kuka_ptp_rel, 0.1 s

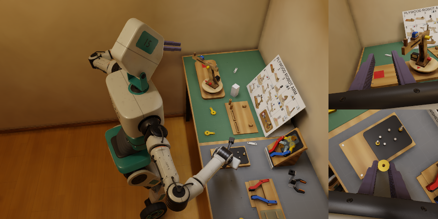R joints 67 102 -77 125 -89 55 -7, 381 -393 85, 37 21 -91, 50 -87 0, 25. L joints -48 61 50 119 -63 24 -45, 491 412 239, 91 -38 -17, -38 -92 0, 40. Torso joints 310. Base. Camera -157 -921 1407, 22 59 -77, 91 -41 -5

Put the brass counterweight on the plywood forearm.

R: PTP_REL {A1 0.85, A2 -5.27, A3 2.30, A4 -0.82, A5 -0.97, A6 4.37, A7 2.76}
R: GRIP(0.8)
